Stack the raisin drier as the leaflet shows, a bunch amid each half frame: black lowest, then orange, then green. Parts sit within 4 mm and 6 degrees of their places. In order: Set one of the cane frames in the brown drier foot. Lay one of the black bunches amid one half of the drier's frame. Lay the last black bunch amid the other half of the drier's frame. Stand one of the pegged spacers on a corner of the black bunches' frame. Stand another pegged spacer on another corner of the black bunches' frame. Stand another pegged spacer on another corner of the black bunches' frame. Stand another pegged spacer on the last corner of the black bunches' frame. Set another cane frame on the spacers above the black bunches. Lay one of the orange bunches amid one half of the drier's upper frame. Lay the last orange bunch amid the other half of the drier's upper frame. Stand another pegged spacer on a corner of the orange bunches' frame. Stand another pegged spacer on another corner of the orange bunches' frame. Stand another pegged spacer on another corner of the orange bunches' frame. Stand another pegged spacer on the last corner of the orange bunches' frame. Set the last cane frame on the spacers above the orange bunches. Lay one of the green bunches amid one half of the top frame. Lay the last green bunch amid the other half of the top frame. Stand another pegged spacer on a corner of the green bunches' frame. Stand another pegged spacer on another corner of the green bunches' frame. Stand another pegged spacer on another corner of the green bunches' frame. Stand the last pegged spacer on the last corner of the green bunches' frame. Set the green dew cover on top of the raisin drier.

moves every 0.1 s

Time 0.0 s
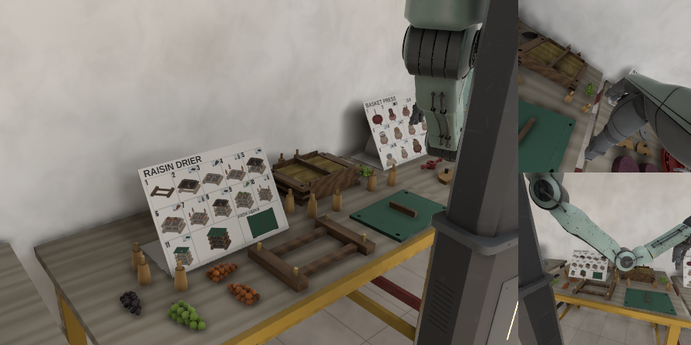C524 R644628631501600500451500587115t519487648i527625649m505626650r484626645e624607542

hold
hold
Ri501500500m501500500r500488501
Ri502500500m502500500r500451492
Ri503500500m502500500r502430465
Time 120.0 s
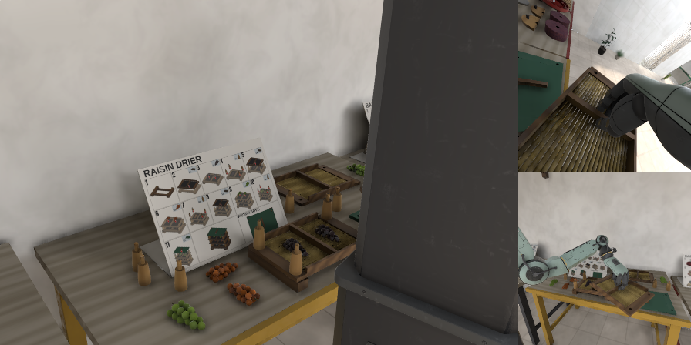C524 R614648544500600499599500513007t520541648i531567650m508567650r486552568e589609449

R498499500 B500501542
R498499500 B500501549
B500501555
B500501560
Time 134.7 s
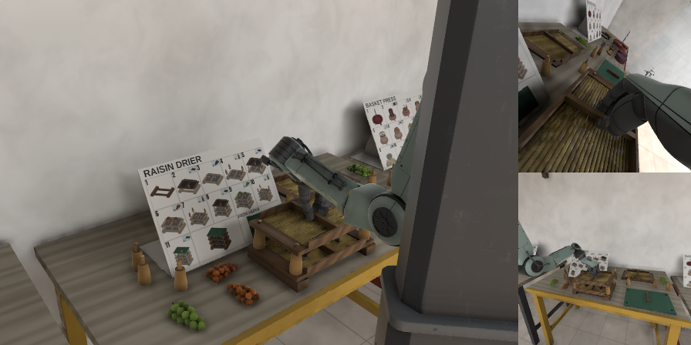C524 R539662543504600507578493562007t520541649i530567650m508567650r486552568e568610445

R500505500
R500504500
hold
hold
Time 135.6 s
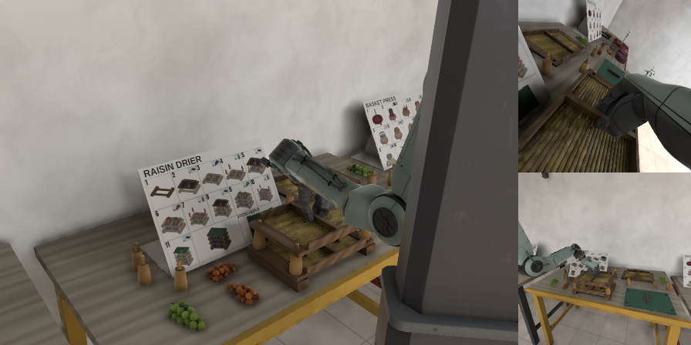C524 R539663543503600507578493562009t519540649i531569650m508569650r486552568e568610445

Rt500499500i500501500m500501500
Rt500496500i500503500m500503500
R500501500t500492500i500508500m500509500r500498504
R499491500t500487500i500510500m500511500r501497507
R496481499499499499500t500487500i500508500r501497508
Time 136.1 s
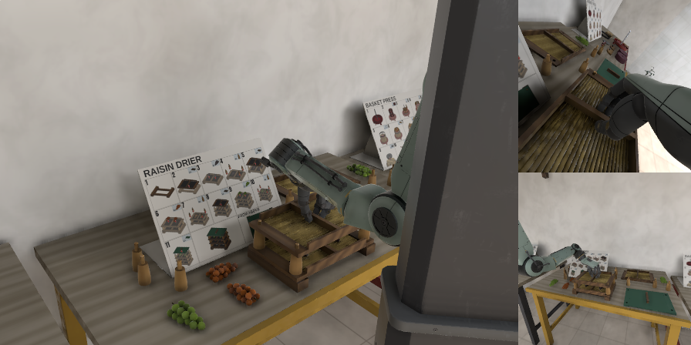C524 R539662543504600507578493562025t519533648i531576650m508577650r486550572e568610445

R487478493t500496500r500499506
R480482487498498500500t500502500r500500505
R484494489t500504500
R491506494t500503500
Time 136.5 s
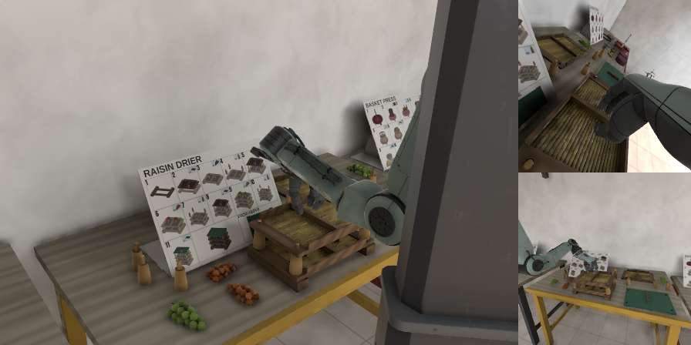C524 R532655539504600506577493564032t519530648i531580650m508581650r487549579e566609445

R497507498
hold
hold
Ri500501500
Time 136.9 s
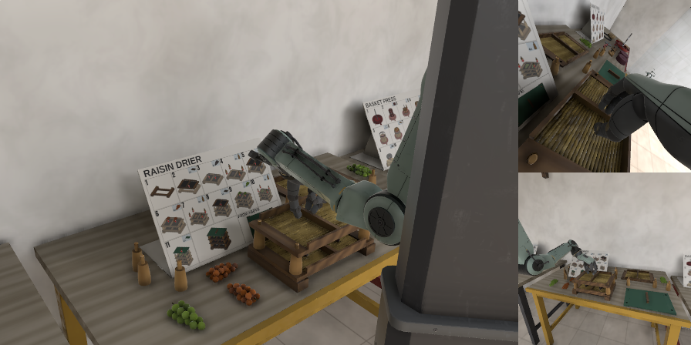C524 R532657538504600505577494564030t520531648i531580650m508581650r487549579e565609445

Rt500496502i500507502m500496497
Rt500482503i497521503m498481483
Rt500469501i494530501m498475464
Rt500465498i491534497m500479452
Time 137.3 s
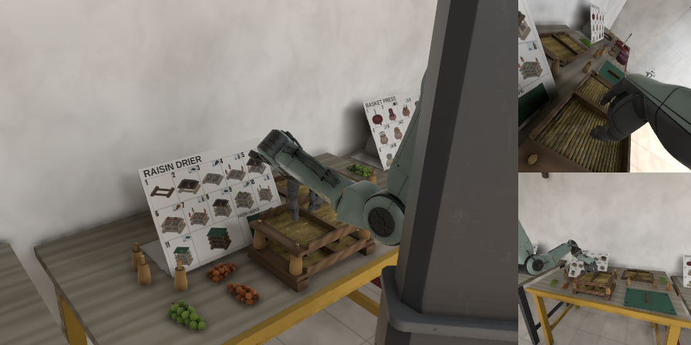C524 R532657538504600505577494564048t519514651i528602653m507561630r487549579e565609445

Rt500473496i493523496m501491461
Ri495512497m501497482
Rm501499493
Rm500500496
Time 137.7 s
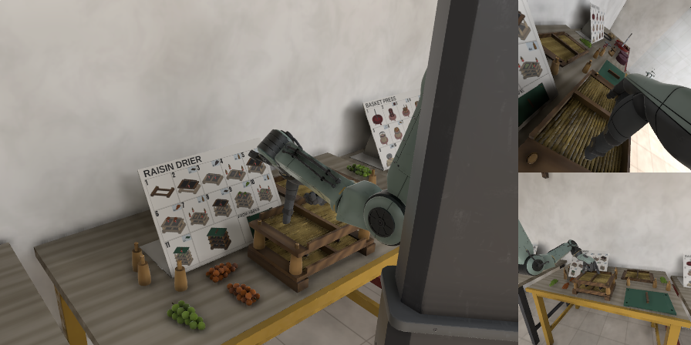C524 R532657538504600505577494564081t519488648i520624649m508552593r487549579e565609445

hold
hold
R494496494499499500500t500507502i500498501
R488493486498498500500t500510501i500494501
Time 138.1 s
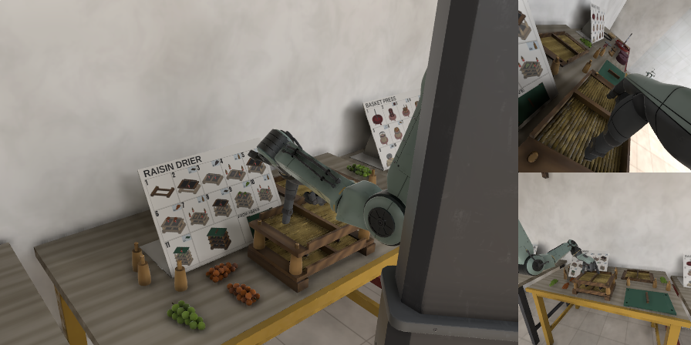C524 R531656537504600505577494564080t519488648i520623649m507552590r487549579e565609445

R479495477498497499500t500513501i499491501
R472500470497497499500t500511500i500490500
R469503465496497500500t500510500i500490500
R468505463496496500500t500510500i500490500
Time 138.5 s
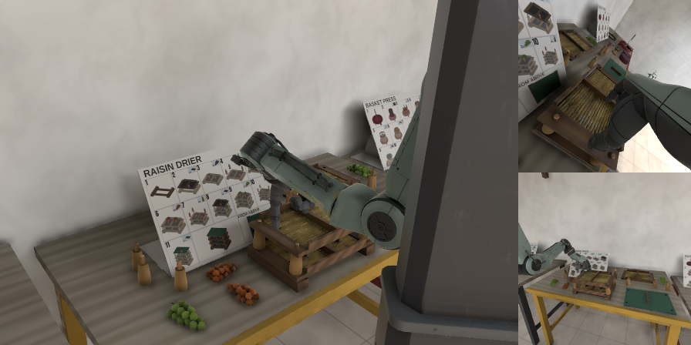C524 R519655525504600501574496568058t519504649i520610650m507552590r487549579e563610442

R468506463496496500500t500509496i500490499
R468506463495496500500t501510488i500490492
R467505463495496500500t501510485i501490487
R467506463495496499500i500496492
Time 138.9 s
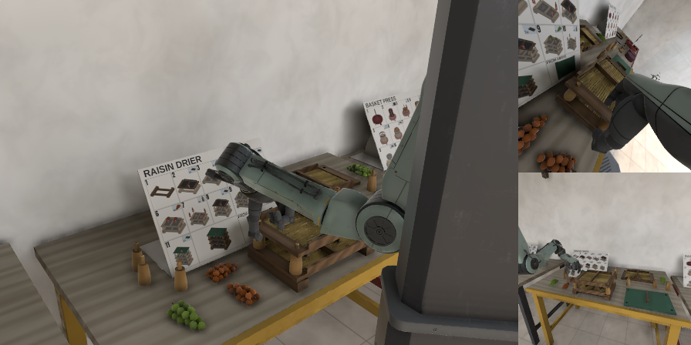C524 R505658508505600496569499572036t521518638i520595642m507552590r487549579e559609439

R469512464496496499500i501497493
R471519467496497500500i501498496
R480530476496498500500
R488539486i500500499
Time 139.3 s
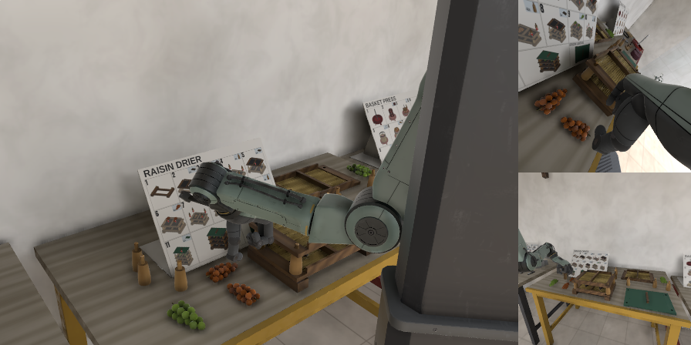C524 R493667494507599492566501575032t521521633i521592635m507552590r487549579e553608438

R495541494499499501500
R499537498
R500526500
R500514500
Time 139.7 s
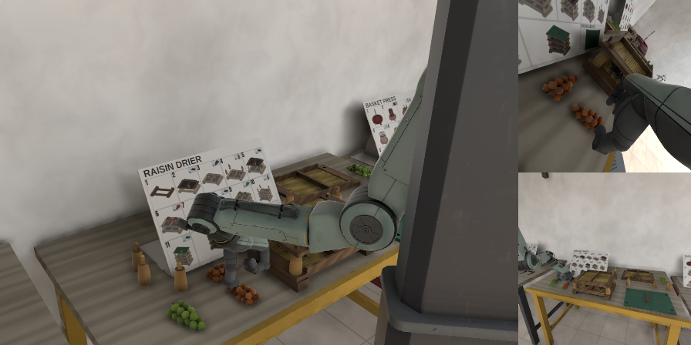C524 R492682493507599491565502576032t520521633i521592635m507552590r487549579e551607438

R500505500
hold
hold
R499508501
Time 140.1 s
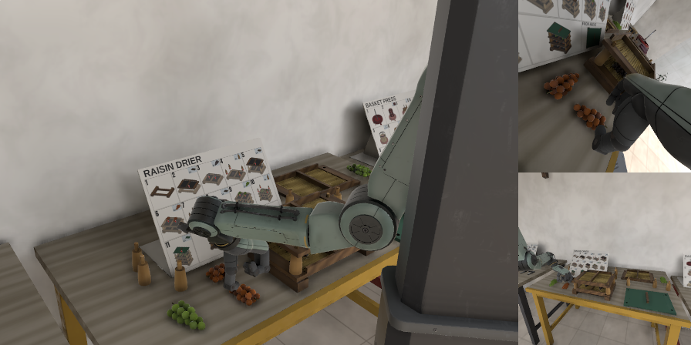C524 R492683492507599491565503576032t520521633i521592635m507552590r487549579e551607438

R499517501
R499520500499499500500
R499519500
R500515500
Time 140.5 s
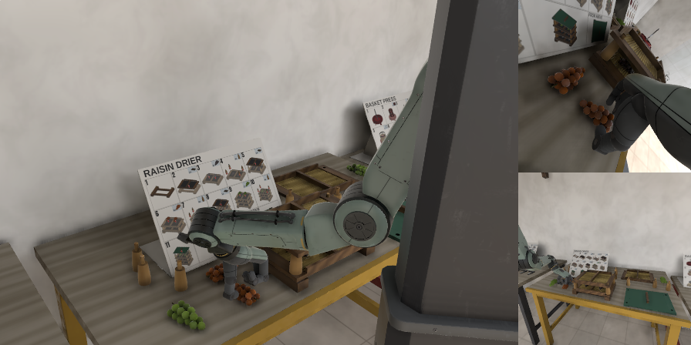C524 R491692493507599490564503577032t520521633i521592635m507552590r487549579e548606440

R501511500
R500507500
R500504500
hold
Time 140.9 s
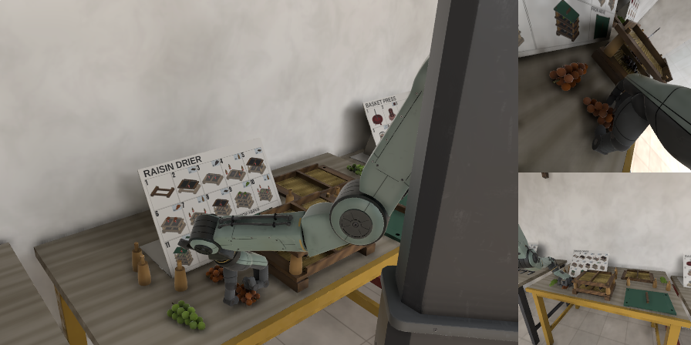C524 R492695493507599490564503576032t520521633i521592634m507552590r487549579e547605440

hold
R500502500t501501497i501499497
R500503500t501504496i501495496
R500504500t501504496
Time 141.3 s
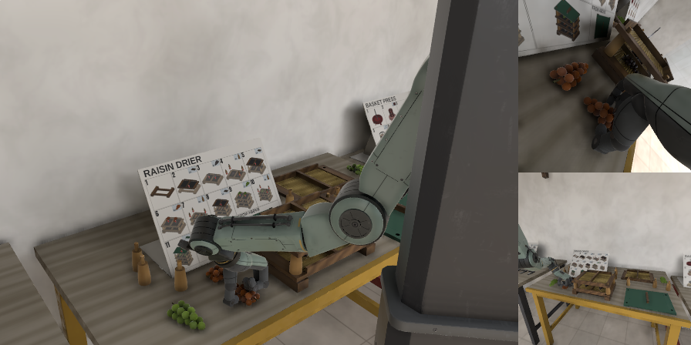C524 R491695493507599490564503577028t521523630i522589631m507552588r487549579e547605440

Rt501503498i501496499
R500504499t501502499i501496500
R500505499i501495500
Rt500503500i500495500
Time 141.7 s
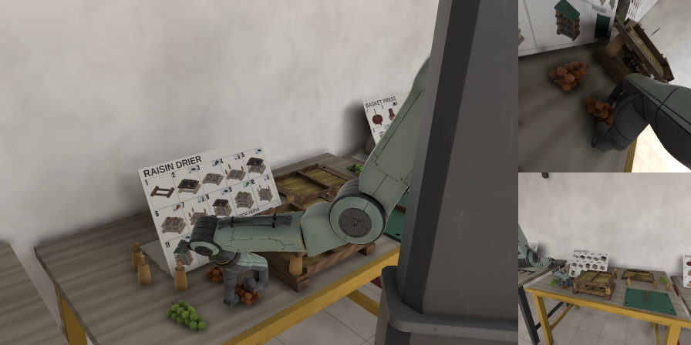C524 R492696493507599490564503577023t522525629i523584631m507552587r487549579e547605440

Rt500501500i500499500
Rt500503499i500498499m501500500r500500499
Rt500505498i500496498m501500496r500500496
hold
Ri501496499m500500496r500500496
R500501500m500500496r500500497
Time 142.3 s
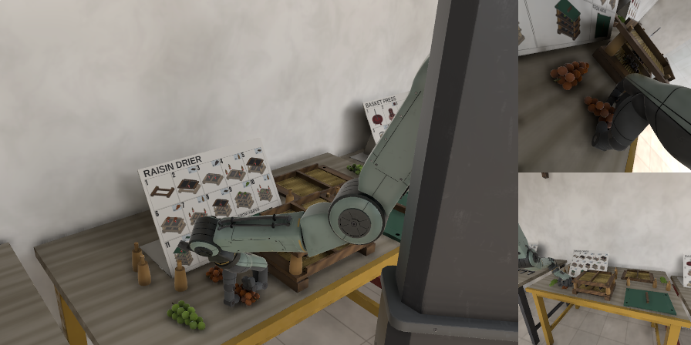C524 R491696493507599490564503577022t522527629i523584630m508553583r487549575e546605440

R501491500t500503499r500500497
R502479501m500500496r500501497
R503468503500496501500t500501500i500497499r500501497
R503461504500491501500t500502499i500496499m500501498r500501497
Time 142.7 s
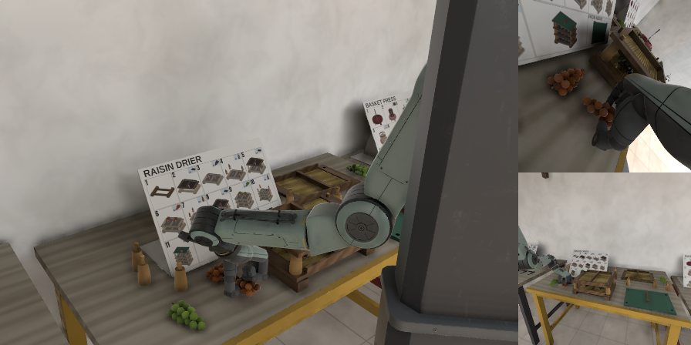C524 R492688493506599490562504578022t522527629i523584631m508553578r487550571e551607439

R505463505500487500500r500501498
R507470507500484501500i501495498m500501499r500501498
R508478509499482501500r500501498
R507483509499482501500m500500499
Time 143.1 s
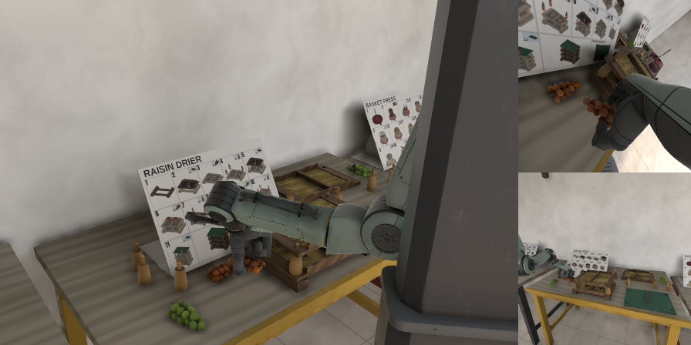C524 R494674496507599491543505590023t522527629i523584630m508554577r487551568e562610435

R507486509500482501500t500503499m500500499
R507488509500481501500
R507490509499481501500
R508492509499482501500
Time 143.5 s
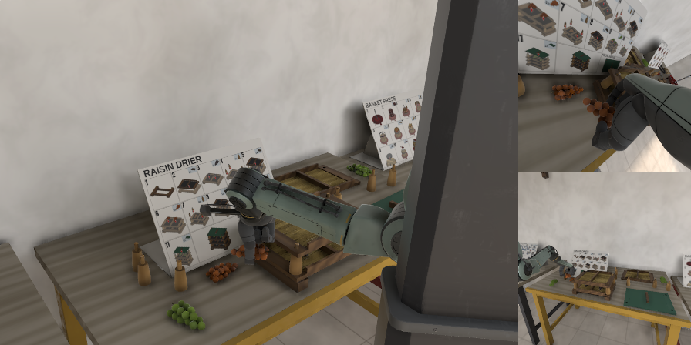C524 R498669500508599492515507599023t522527629i523584630m508554576r487551568e570612432

R508493509500482501500
R507493510500482501500
R507494509499482501500
R507495509499482501500
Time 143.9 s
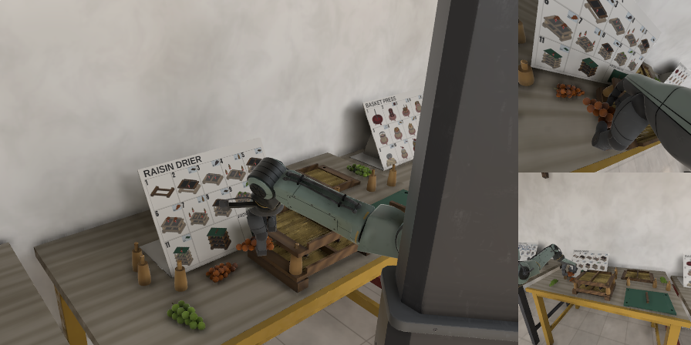C524 R501666503509599493487509599023t522527629i523584630m508554576r487551568e577612429

R508495509499482501500
R508494510499482501500
R508495510499482501500
R507496509499482501500
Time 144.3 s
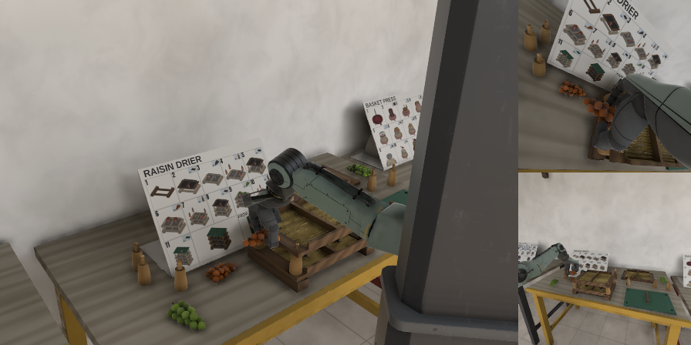C524 R505663507510599493460510591023t522527629i523584630m508554576r487551568e580612428

R507495508499482500500
R508495508499482500500
R507495509499482500500
R507496509498482500500
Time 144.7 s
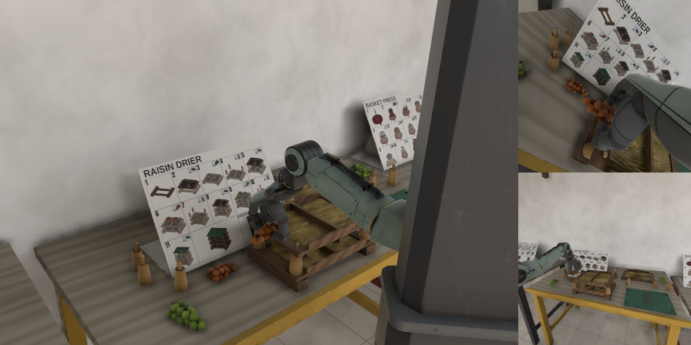C524 R508661511511599495437511576023t522527629i523584630m508554576r487551568e579612429

R507496509498482500500
R507495509499482500500
R507495509499481500500
R507495509498481499500
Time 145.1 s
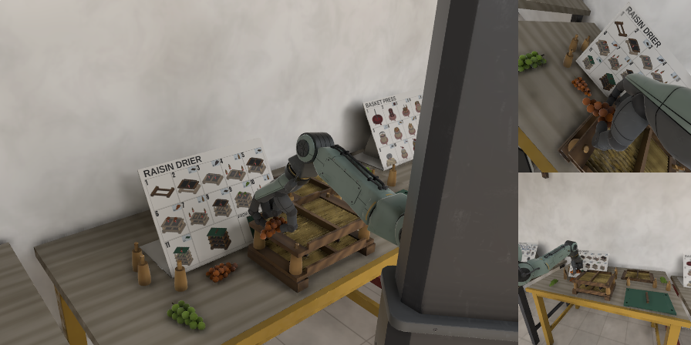C524 R512659514513599496418513555023t522527629i523584630m508554576r487551568e577612433

R507495509498482499500
R508496509499482499500
R508496509499482499500
R507495509498482499500
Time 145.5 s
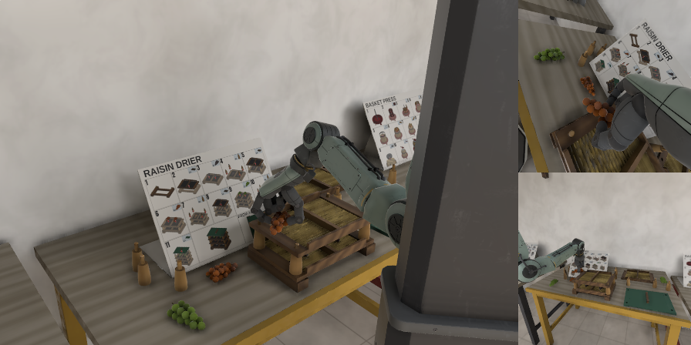C524 R516658518515599498406515530023t522527629i523584630m508554576r487551568e574611441

R507495509498482499500
R507495510499482499500
R507495510499482499500
R507496509499482498500
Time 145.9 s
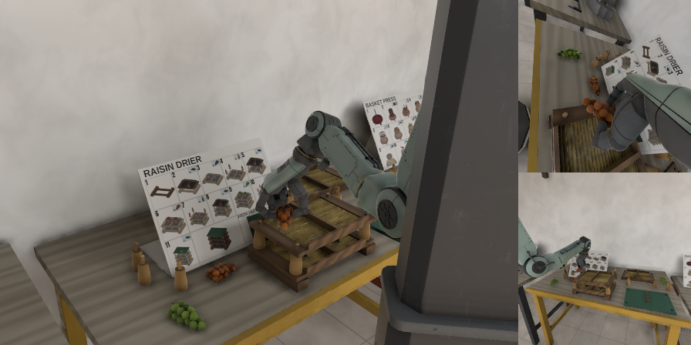C524 R519655523516599501401516502023t522527629i523584630m508554576r487551568e572609451

R507496509499482498500
R507496509499482499500
R507497509499482499500
R507498509499482498500
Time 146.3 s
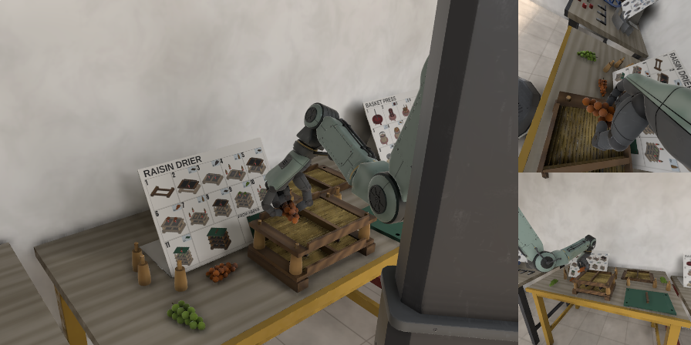C524 R523654527517598505405518474023t522527629i523584630m508554576r487551568e569606460

R507499509499482498500
R507501509499482498500
R507503508500483498500
R506505506500485499500
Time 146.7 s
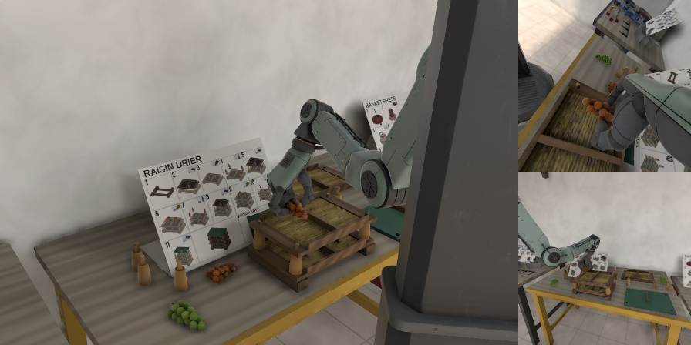C524 R526655531518598509416520449023t522527629i523584630m508554576r487551568e567602468

R505509504500489499500
R503512503500494499500
R501512501500497500500
R500508500
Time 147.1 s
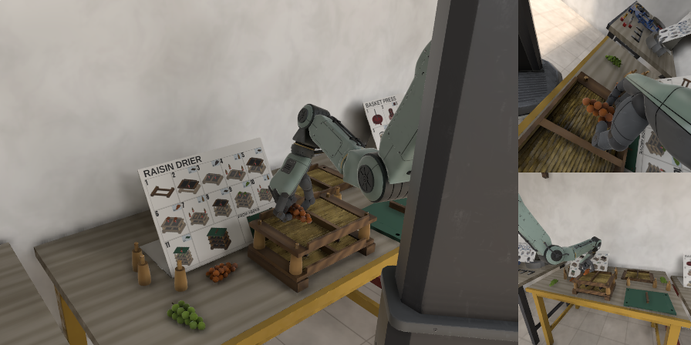C524 R528659533517598511423520440023t522527629i523584630m508554576r487551568e566601470

R500504499t499503498i500496499r500501500
hold
hold
R500501500
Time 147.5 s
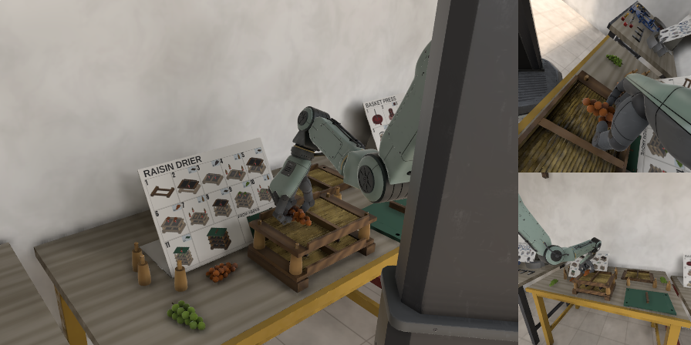C524 R528661533517598511423520440023t522527629i522585631m508554576r487552568e566601470

R500507500500499500500
R501513500501498500500
R501513500
R500510500
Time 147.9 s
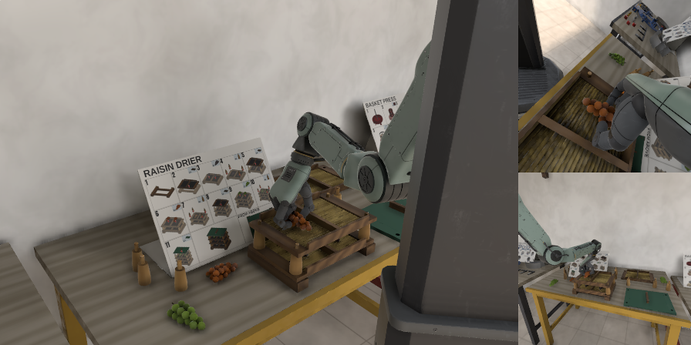C524 R528665533517598512424521439023t522527629i522585631m508554576r487552568e566601470

R500506500
R500503500
R500501500
hold
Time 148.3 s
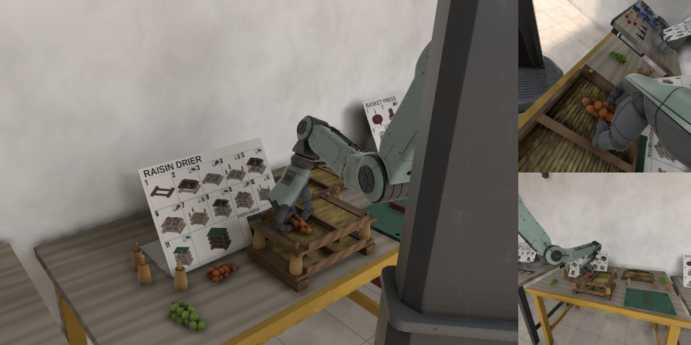C524 R528667533517598512424521439023t522527629i522585631m508554576r487552568e566601470

hold
Rt500501499i501498499
Rt500499500i500499500
Ri500501500
Rt500499500
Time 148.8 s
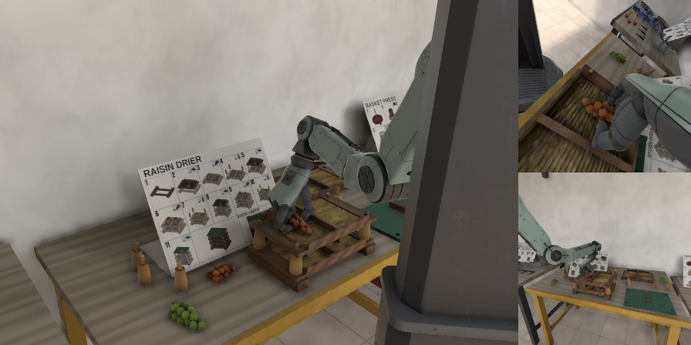C524 R528667533517598512424521439024t522526629i522585631m508554576r487552568e566601470

Rt500499500i500502500
Rt500498500
Rt499495501i499504500
Rt499496501i499504500
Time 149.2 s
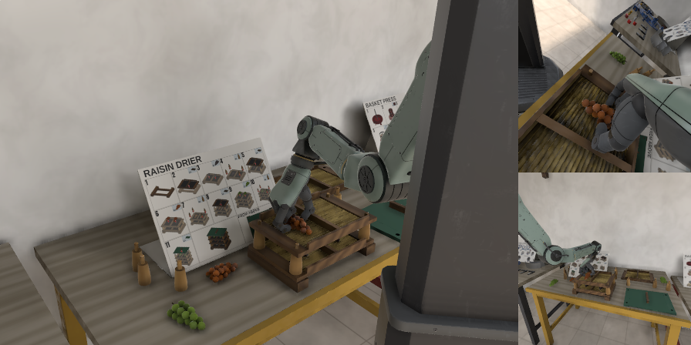C524 R528667533517598512424521439029t521523629i522588631m508554576r487552568e566601470

Ri499504500
Ri499504500
R499494500
R499483500
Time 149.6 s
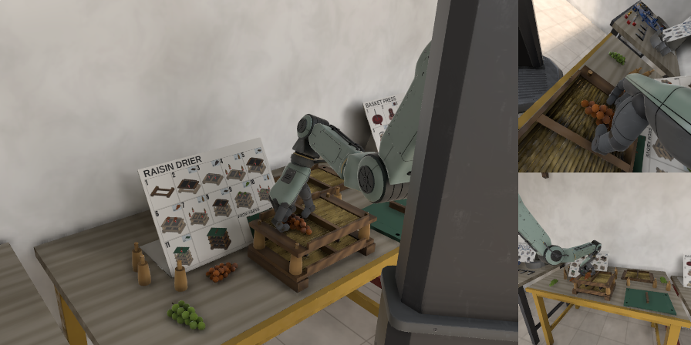C524 R528665533517598512424521439032t521521630i521592631m508554576r487552568e566601470

R495474499500504500500t501501500i500499501m500499505r500498504
R488472496500510501500m500500507r500497507
R483479494500515502500i500498500m500500507r500497508
R480490493500518503500m500500507r500499507
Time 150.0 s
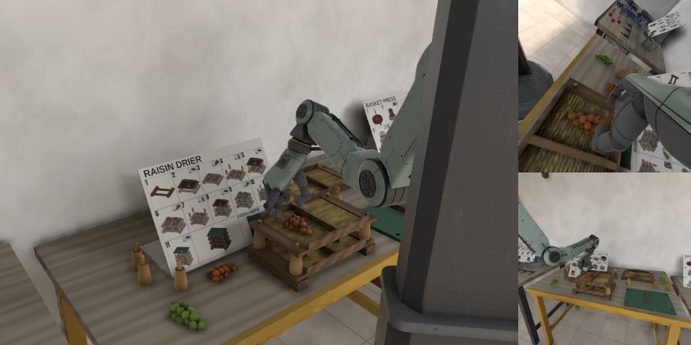C524 R522655531517598510414519452030t522522630i522591631m508553584r487549575e566602467

R479499493500519503500m500499506
R479504492500519503500r500500503
R479507492501518503500m500500502
R480509492501518503500
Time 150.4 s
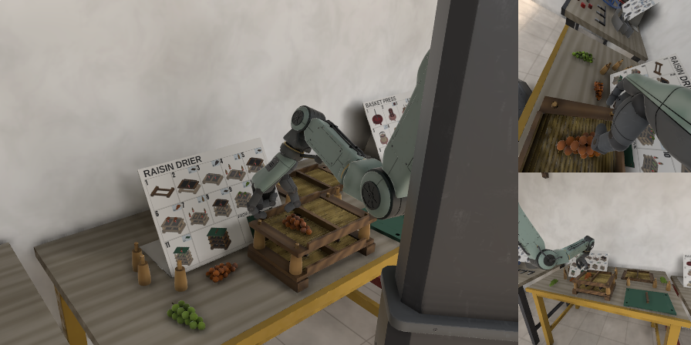C524 R512657527515599505404516479030t522522630i522590631m508553589r487549579e566605461

R480510492501519503500
R479510492502519503500
R479510492502518503500
R479510492502518503500
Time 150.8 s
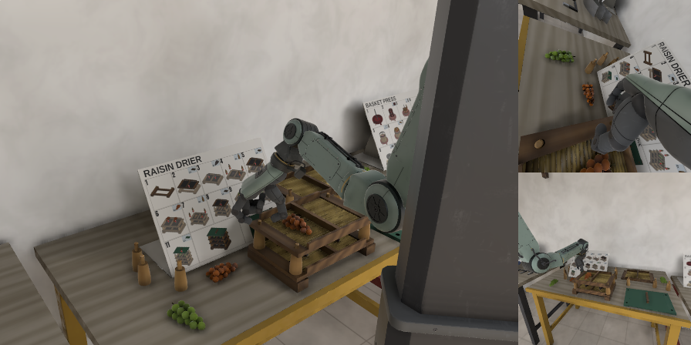C524 R503661523513599503401513507030t522522630i522590631m508553589r487549579e567608453

R479511492502519503500
R479510493503519502500
R480510493503519502500
R479510493503518502500
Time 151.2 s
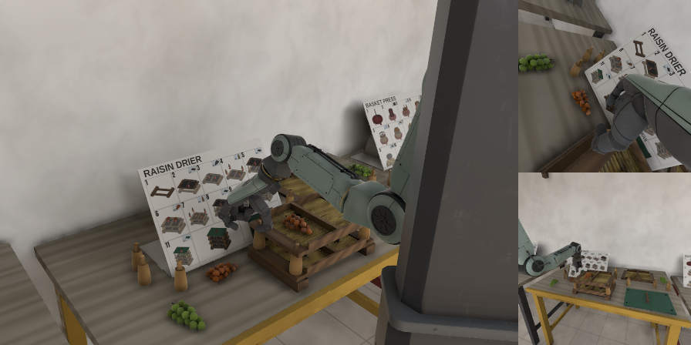C524 R493665520511599502407510536030t522522630i522590631m508553589r487549579e567609446

R478511492503518502500
R478512491504519502500
R478514491504519502500
R479516491503518501500
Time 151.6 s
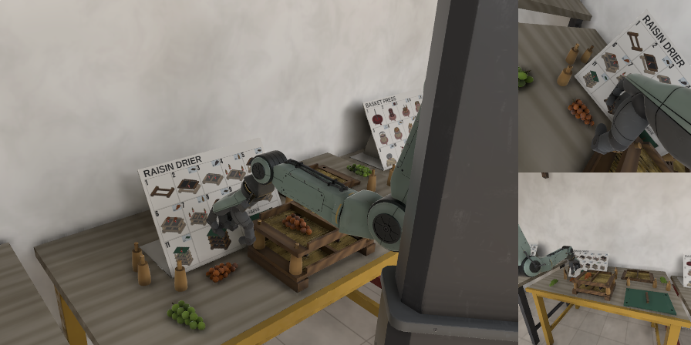C524 R483671517510599504421506561030t522522630i522590631m508553589r487549579e566610442

R480520492503517501500
R482526494503515501500
R487526497502511500500
R494520499
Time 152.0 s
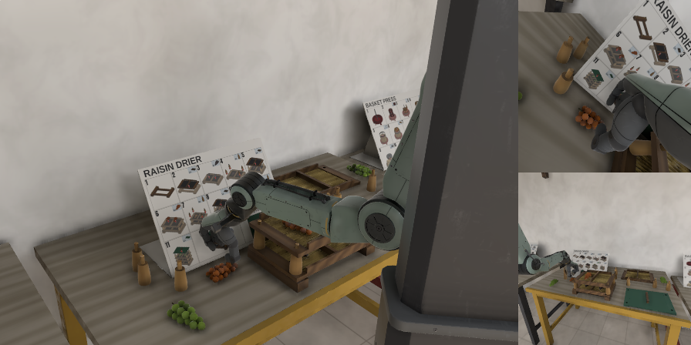C524 R476681515511599504434504575030t522522630i522590631m508553589r487549579e562609442

R499512500501501500500
hold
hold
hold
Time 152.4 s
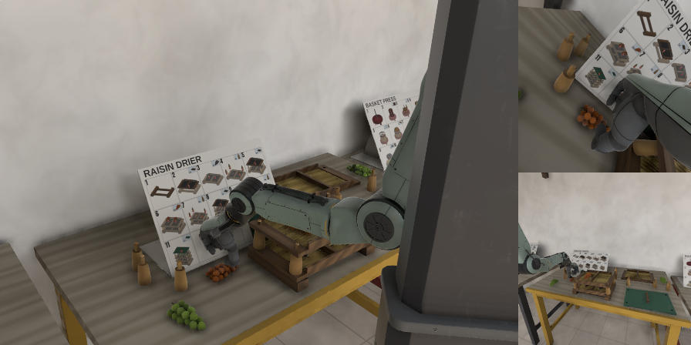C524 R476683515511599505435503576030t522522630i522590631m508553589r487549579e561609442

hold
R500509499500501500500t499498503i499502503
R501517499
R501520499
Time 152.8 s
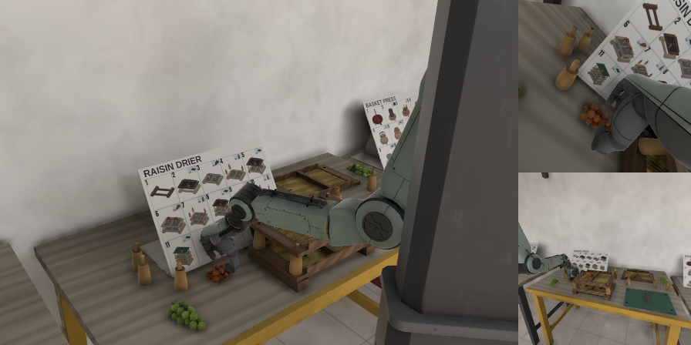C524 R476688515511599505435503576033t521521632i521592634m508553589r487549579e561609442

R500518500
R500515500
R500511500
R500507500
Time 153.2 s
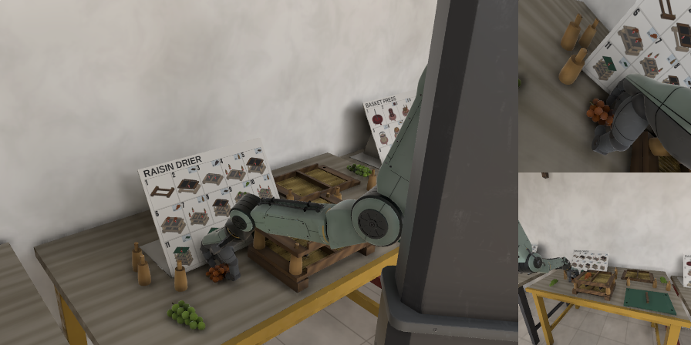C524 R476694515511599505435503576033t521520633i521592634m508553589r487549579e559608444

R500504500
hold
hold
R501502500t501502496i501498497
R501503500t501505496i501495497
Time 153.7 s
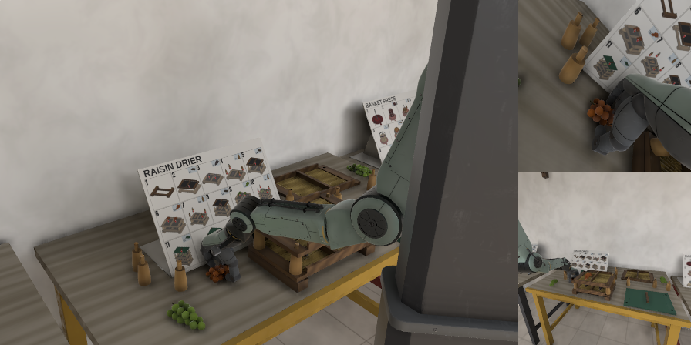C524 R476695515510599505435503576032t521521632i521592633m508553589r487549579e559608444

R500503500i501495497
R500504499i501496499
R501505499t500501500i500496500
R501505499t501501500i501495500
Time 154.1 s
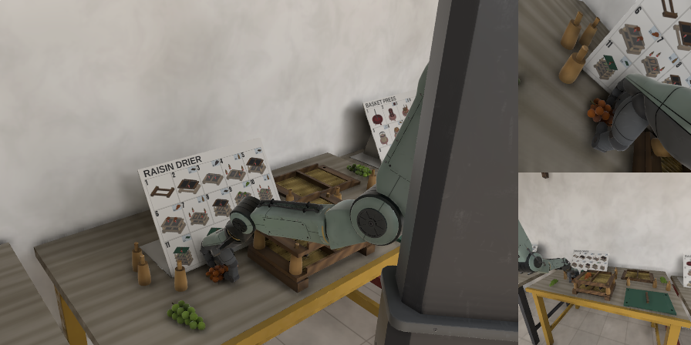C524 R476695515510599505435502576025t522525629i522586631m508553587r487549579e558608444

R501505499t501503500i501495500
Rt500505500i500500499
Rt500502499i500498499
Rt500503498i500496498m499500500r500500498
Rt501504498i501495499m500500496r500500496
R501505499
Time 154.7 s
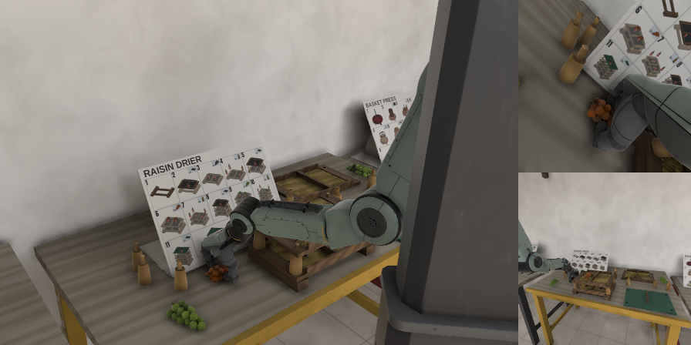C524 R476696515510599505435503576022t522527629i523584630m508553584r487549576e558608444

R501503499m500500496r500500497
R501493499t500504499m500500496r500500497
R501480499500501500500r500500497
R501463501500502500500m500500497r500501497
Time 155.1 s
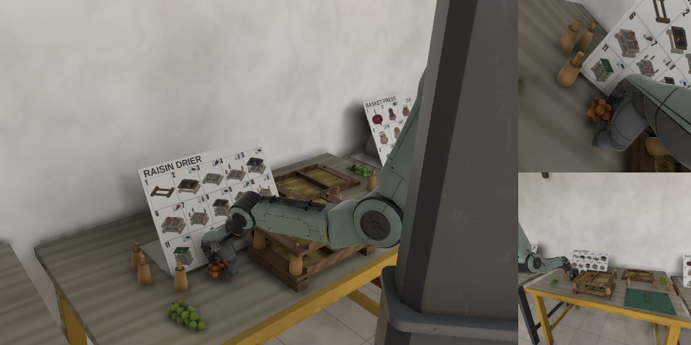C524 R476690515510599505436503577022t523527629i523584631m508553580r487549573e560609443

R504453503500503500500m500500497r500501497
R509450507499507499500
R516452509498511499500m500501498r500501497
R523458513498514499500
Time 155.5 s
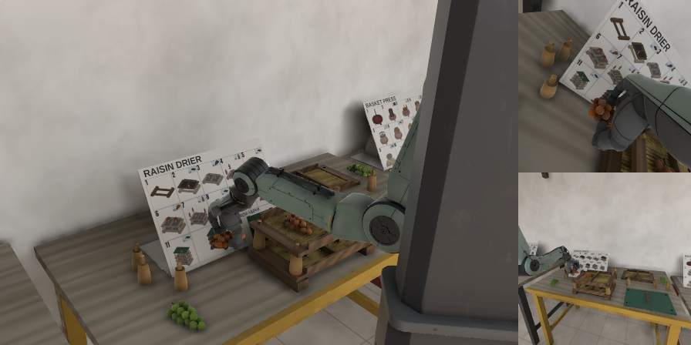C524 R481669518510599503446503584022t523527629i523584631m508554577r487550569e564610440

R528466515498517498500
R530475515498518498500m500500499r500501499
R530482515498519498500
R530488515498519498500
